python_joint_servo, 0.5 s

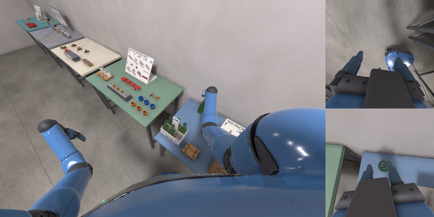R joints 33 32 63 -4 -59 7, 640 -593 259, 46 -37 -81, -63 -78 0, 44. L joints 31 27 78 0 -105 -31, 521 480 253, 0 0 -100, 0 -100 0, 94. Torso joints 831. Base. Head -16 54. Camera 101 -21 988, 57 -17 -80, -28 -96 0
right.servo_j([0.572, 0.560, 1.099, -0.073, -1.029, 0.130])
right.gripper.move(0.044)
left.servo_j([0.542, 0.472, 1.365, 0.000, -1.837, -0.542])
left.gripper.move(0.094)
torso.move(0.831)
base.move(0.000, 0.000, 0.000)
head.move(-0.285, 0.935)

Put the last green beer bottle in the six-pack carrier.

right.servo_j([0.585, 0.599, 1.029, -0.083, -0.987, 0.139])
left.servo_j([0.541, 0.472, 1.366, 0.000, -1.837, -0.541])
